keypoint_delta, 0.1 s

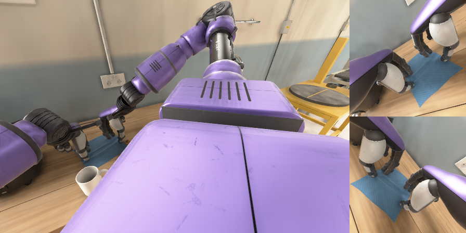R -337 569 626, -4 100 -4, -86 -1 51, 55, tips 26 41 218, 42 123 219, 11 123 220, -17 71 116, -38 69 105. L -448 569 502, 3 100 4, 59 1 -80, 30, tips 26 -54 218, 41 -110 220, 11 -110 219, -17 -70 116, -38 -68 104. Camera 1453, 1 56 83, 100 -1 0

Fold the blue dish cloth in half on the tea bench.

R501500500482500512519500489t500511500i500490500m500489500r500500500l500500500 L500499500497500503502500496t500500500i500501500m500501500r500500501l500499500
